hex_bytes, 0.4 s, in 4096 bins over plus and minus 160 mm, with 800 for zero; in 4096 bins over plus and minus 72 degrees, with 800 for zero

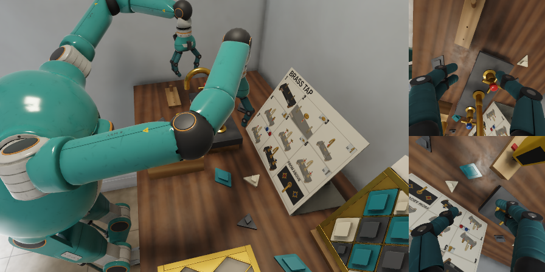R 77 483 647, 0 100 1, -80 0 60, 67, tips 0 -43 145, 12 41 147, -12 41 147. L -84 502 1019, 0 100 0, 85 0 53, 69, tips 0 43 146, 12 -42 147, -12 -42 147. Base. Camera 692, -1 65 76, 100 2 0

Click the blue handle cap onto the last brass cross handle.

9D65EF7FA8038056F072B800800800800810800800800800800800800800800800741800800800800800800800800800800800800
